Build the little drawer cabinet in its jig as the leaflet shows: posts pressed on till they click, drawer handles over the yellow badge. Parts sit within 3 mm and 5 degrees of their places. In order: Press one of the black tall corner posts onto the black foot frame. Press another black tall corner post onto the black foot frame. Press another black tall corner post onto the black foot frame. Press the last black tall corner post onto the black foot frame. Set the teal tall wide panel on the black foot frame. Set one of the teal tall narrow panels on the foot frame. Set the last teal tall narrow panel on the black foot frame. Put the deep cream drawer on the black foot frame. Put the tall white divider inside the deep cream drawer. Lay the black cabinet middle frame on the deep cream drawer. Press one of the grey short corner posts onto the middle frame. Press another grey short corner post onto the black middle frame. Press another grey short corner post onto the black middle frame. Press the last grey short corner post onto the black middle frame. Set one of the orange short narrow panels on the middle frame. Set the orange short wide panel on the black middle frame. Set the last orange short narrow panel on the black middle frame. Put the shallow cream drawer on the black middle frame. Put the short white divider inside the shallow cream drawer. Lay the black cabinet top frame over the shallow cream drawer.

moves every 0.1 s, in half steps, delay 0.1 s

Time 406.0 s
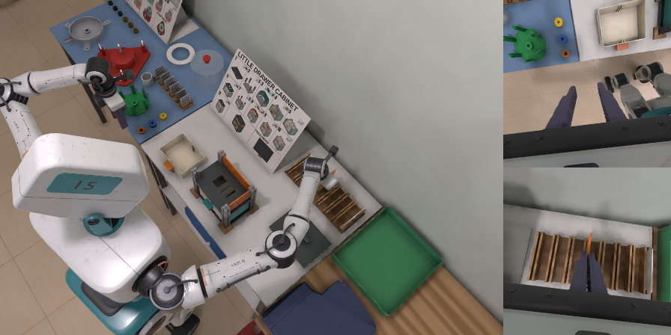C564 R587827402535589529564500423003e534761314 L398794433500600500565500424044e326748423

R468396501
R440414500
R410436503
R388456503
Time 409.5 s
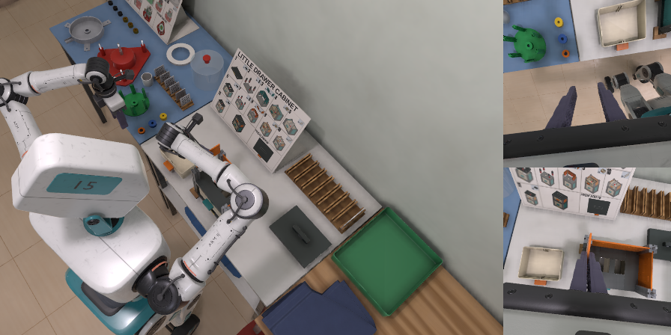C564 R478795404535589529565500424003e511730335 L398794433500600500565500424044e326748423

R500508500
R500508500
R500510498
R500510498
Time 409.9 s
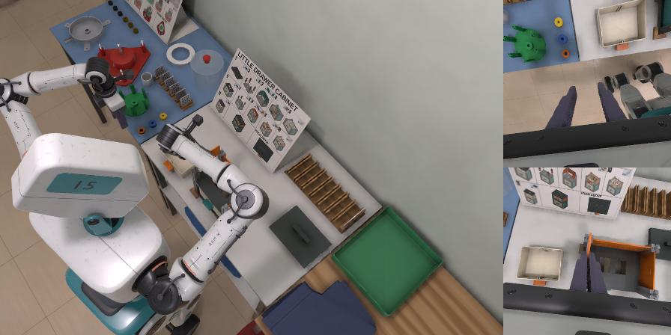C564 R478797404535589529565500424003e511731336 L398794433500600500565500424044e326748423

R500510500
R500510502
hold
R500502500
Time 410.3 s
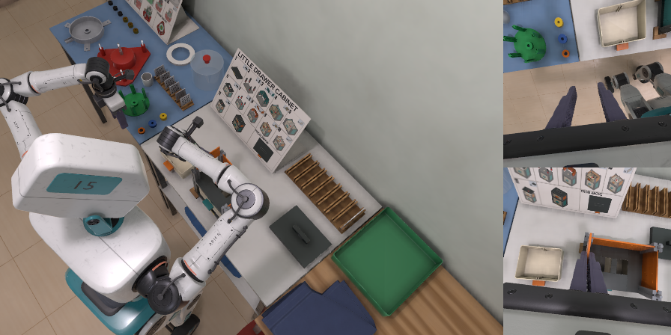C564 R478800404535589529565500424003e511732336 L398794433500600500565500424044e326748423

hold
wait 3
R500506500
R500512500
R500520500
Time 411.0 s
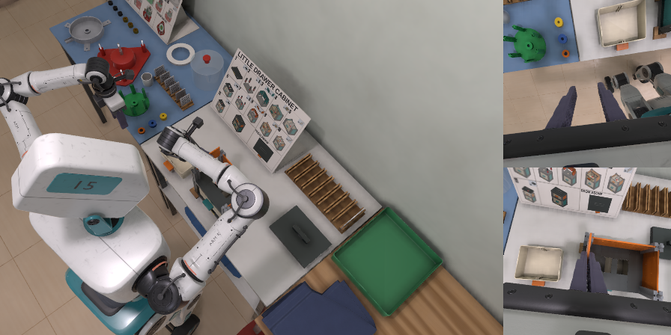C564 R478801404535589529565500424003e512733336 L397794433500600500565500424044e326748423

R500526500
R500532500
R500534500
R500534500
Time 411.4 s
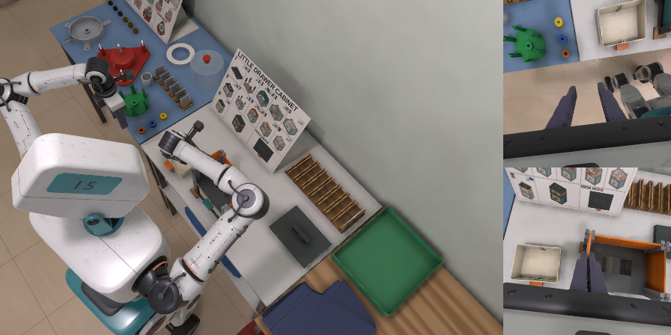C564 R478806404535589529565500424003e512735337 L398794433500600500565500424044e326748423

R500530500
R500520500
R500510500
R500506500
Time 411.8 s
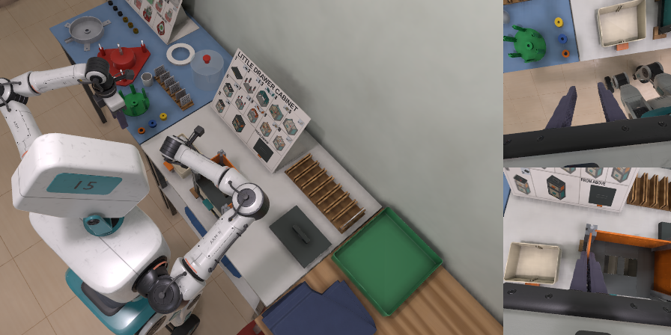C564 R478812404535589529565500424003e512738338 L398794433500600500565500424044e326748423

R500506500
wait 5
R500502500500500500529
hold
hold
hold
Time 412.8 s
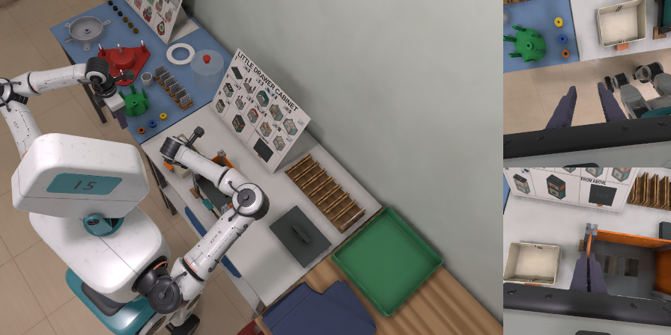C564 R478813404535589529565500424003e512739339 L397794433500600500565500424044e326748423

hold
R500496500
R500484498e498486496
R500468500e497478492
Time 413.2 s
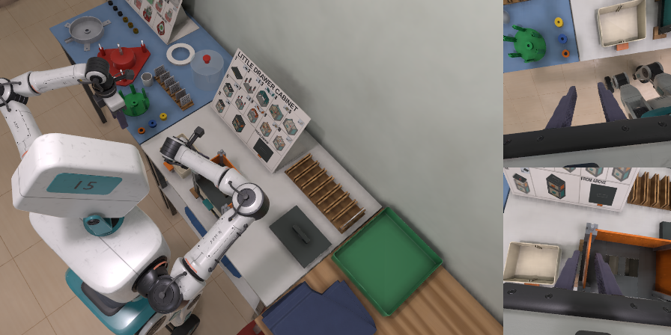C564 R478813404535589529565500424032e512739339 L397794433500600500565500424044e326748423

R496452502500496500500e499476490
R492446503498490502500e501476488
R478462506496472502500
R463486512494450505500
